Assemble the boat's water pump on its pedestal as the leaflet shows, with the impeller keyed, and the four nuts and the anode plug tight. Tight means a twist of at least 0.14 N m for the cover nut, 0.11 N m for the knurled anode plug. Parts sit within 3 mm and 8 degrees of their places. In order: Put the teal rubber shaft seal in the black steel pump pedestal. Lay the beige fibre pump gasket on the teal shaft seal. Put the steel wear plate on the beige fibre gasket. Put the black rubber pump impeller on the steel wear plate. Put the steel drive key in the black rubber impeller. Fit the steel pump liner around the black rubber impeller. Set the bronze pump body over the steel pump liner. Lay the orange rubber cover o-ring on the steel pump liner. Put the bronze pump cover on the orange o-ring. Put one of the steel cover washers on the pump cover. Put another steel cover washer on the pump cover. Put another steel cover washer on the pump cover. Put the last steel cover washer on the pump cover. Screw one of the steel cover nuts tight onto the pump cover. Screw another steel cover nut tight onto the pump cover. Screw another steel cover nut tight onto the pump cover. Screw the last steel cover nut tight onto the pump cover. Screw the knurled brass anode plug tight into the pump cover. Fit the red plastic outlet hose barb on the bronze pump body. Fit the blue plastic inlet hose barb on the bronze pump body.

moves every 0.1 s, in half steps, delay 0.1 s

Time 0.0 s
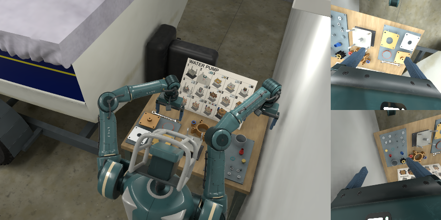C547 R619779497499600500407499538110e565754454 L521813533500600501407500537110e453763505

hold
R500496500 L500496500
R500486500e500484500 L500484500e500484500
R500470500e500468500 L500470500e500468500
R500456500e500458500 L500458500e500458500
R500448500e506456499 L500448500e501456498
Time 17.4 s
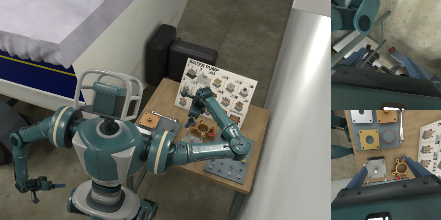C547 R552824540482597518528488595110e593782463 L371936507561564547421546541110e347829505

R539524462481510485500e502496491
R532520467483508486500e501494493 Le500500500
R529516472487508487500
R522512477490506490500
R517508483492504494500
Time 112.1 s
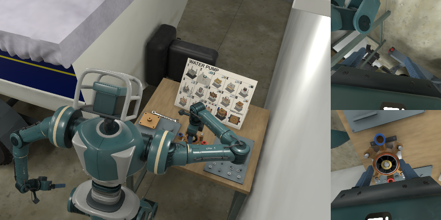C547 R555845528500600501538499593072e593786462 L371936507561564547421546541110e347829505

hold
hold
hold
R500500500500500500497
R500500500500500500508
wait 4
R500500500500500500509
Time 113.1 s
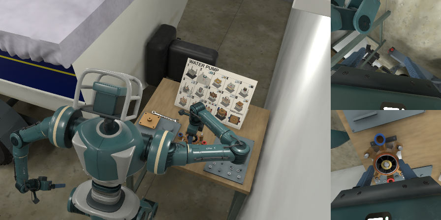C547 R555845528500600501538499593070e593786462 L371936507561564547421546541110e347829505

hold
hold
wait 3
R492468506
R482442516
R455452538
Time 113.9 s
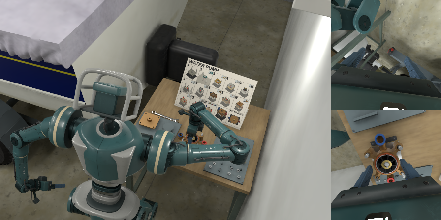C547 R554841528500600501538499593079e593785465 L371936507561564547421546541110e347829505

R429480558500498500497
R414500569500498500508e468498614
R412508573500498500497e460500612
R413518574
R414528577
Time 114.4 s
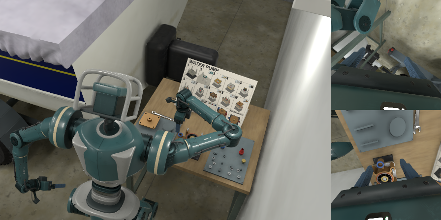C547 R534838545500600501537499593073e584786492 L371937507561564547421546540110e346829505

R415538575502500501497
R415544572
R413546571502498501497
R413546571
R420542566501498498497
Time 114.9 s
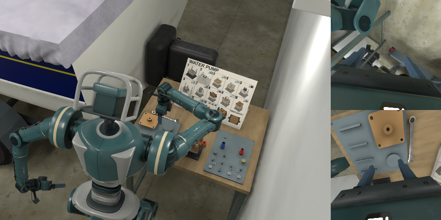C547 R511848564500600500536500593067e564792515 L371936507561564547421546541110e346829505

R430538557
R454532537502500501497
R479528519
R496518507502500501497
hold
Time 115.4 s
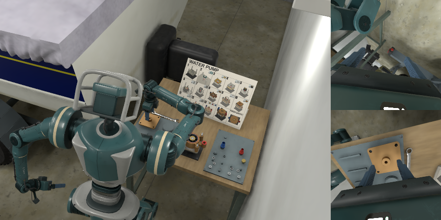C547 R498857574500600500536500593058e552796522 L371936507561564547421546541110e346829505

R502500501501500498497
hold
R500500500500500500497
hold
R501500498502500501497
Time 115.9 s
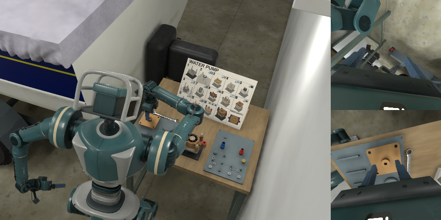C547 R498857575500600501536499593052e552796523 L371936507561564547421546541110e346829505

hold
R500500500500500500497
hold
R500500500500498500497
R500500500
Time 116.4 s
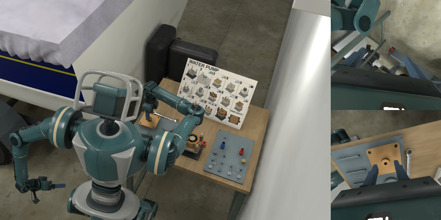C547 R498857575500600501536499593043e552796522 L371937507561564547421546541110e346829505

R500500500500500500497
R500502500
R501518498
R501532498
R501532498
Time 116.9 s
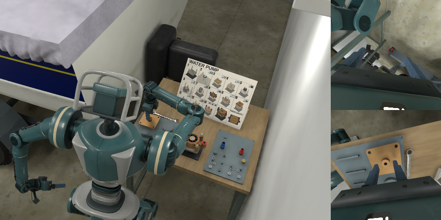C547 R498860574500600501535499594040e552798522 L371936507561564547421546541110e346829505

R498524499
R500514500
hold
hold
R500500500500500500460
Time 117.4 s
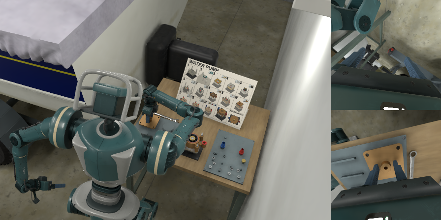C547 R498864574500600501535499594040e552799522 L371936507561564547421546541110e346829505

hold
hold
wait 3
R500498500
R501486498
R501474498
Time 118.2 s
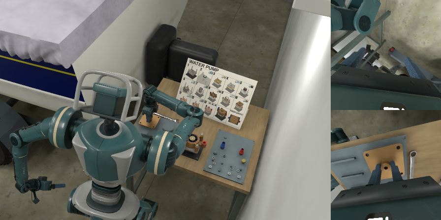C547 R498864574500600501535499594027e552799522 L371937507561564547421546541110e346829505

R500468500
R499472502
R499482502
hold
hold
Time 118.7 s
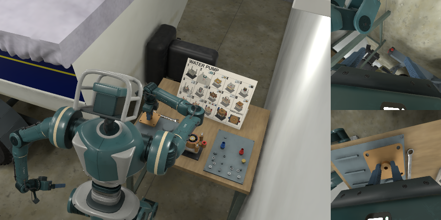C547 R498859574500600501535499594027e552797522 L371936507561564547421546540110e346829505

R513476487
R530456473
R553448458500502500500
R567450447
R577450441
